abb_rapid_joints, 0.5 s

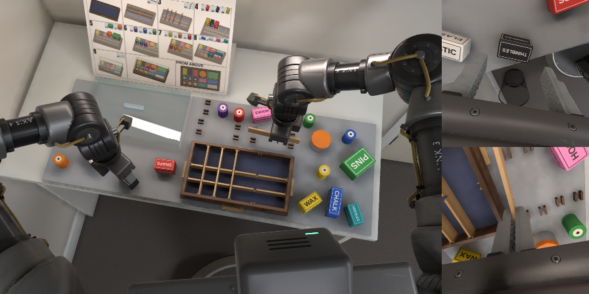R joints 92 12 -120 93 -60 0 -80, 511 -117 97, 0 0 -100, 94 -33 0, 3. L joints 93 43 -119 115 -64 -9 -66, 442 303 113, 0 0 -100, -71 -70 0, 70. Torso joints 815. Base. Camera 103 57 1113, 35 -2 -93, -8 -100 -1
T_ROB_R: MoveAbsJ [91.9,11.9,-120.0,93.2,-60.1,0.2,-79.9], vmax, fine, tool0;
T_ROB_R: g_MoveTo 3.2;
T_ROB_L: MoveAbsJ [93.2,43.0,-119.1,115.2,-64.3,-8.9,-65.8], vmax, fine, tool0;
T_ROB_L: g_MoveTo 70.1;
Set_torso [815.0];
Set_base [0.0,0.0,0.0];

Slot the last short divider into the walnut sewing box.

T_ROB_R: MoveAbsJ [90.0,11.6,-116.0,97.6,-64.1,-3.5,-56.2], vmax, fine, tool0;
T_ROB_R: g_MoveTo 0.4;
Set_base [-0.1,0.0,0.0];
